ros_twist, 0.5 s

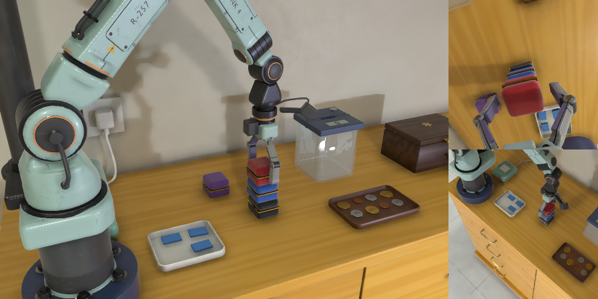R 357 101 96, 0 0 -100, 1 -100 0, 80. Camera 15 -560 497, 33 84 -43, 93 -38 -1

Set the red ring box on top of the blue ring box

twist: {linear: {x: 0.000, y: 0.000, z: 0.128}, angular: {x: 0.00, y: 0.00, z: 0.00}}
gripper: {position: 0.080}
